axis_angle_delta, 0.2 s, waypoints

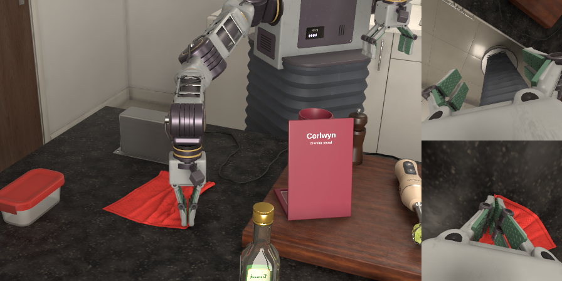R 651 -689 19, 5 -1 -100, -35 -94 -1, 2. L 430 -6 270, 0 0 -100, 0 -100 0, 112. Camera 1790 -1123 761, -84 36 -41, 39 92 2

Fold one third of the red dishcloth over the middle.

right position: -0.2 -0.1 0.7; rotation: -0.10 0.49 -0.87 1.1; gripper: 0.0
left position: 0.0 0.0 0.0; rotation: -0.75 -0.66 0.06 0.1
